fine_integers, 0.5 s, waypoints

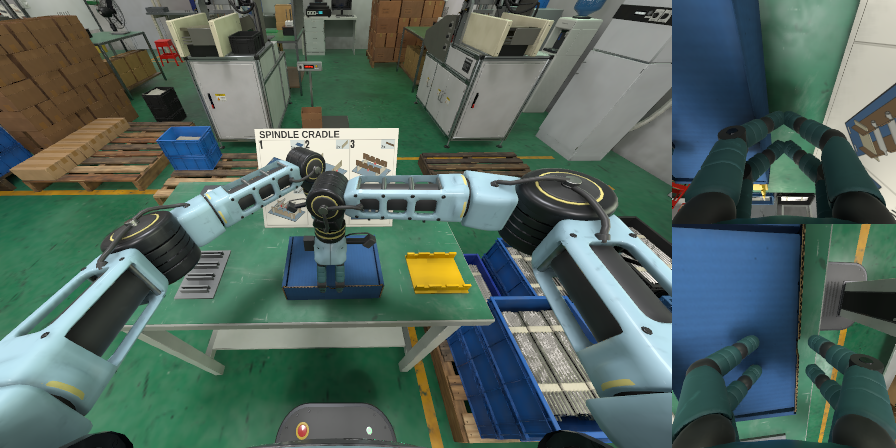R 403 11 87, -11 0 -99, -99 -2 11, 50, tips 18 -33 131, 19 33 131, -19 33 131, -19 -33 131. L 563 9 69, 1 -26 -97, 100 2 0, 0, tips 18 5 131, 19 -6 131, -19 -5 130, -19 6 130. Base. Head 0 47. Camera 133 0 553, 68 0 -73, 0 -100 0
40259,1124,8720,21850,-21414,-1262,4993,1840,-3340,13072,1857,3273,13060,-1857,3271,13105,-1857,-3350,13066,56298,886,6935,20590,21026,-2709,0,1838,489,13116,1857,-571,13080,-1857,-506,13042,-1857,585,13031,0,0,0,-17,8192

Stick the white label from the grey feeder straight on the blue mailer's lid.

45593,-3399,13911,22273,-21822,-436,6020,1840,-3841,13080,1857,3855,13059,-1857,3852,13105,-1857,-3841,13066,56720,5410,13415,20221,20634,-1107,2355,1838,1941,13100,1857,-1959,13151,-1857,-1994,13138,-1857,1928,13119,-21,3,-1,-20,8195
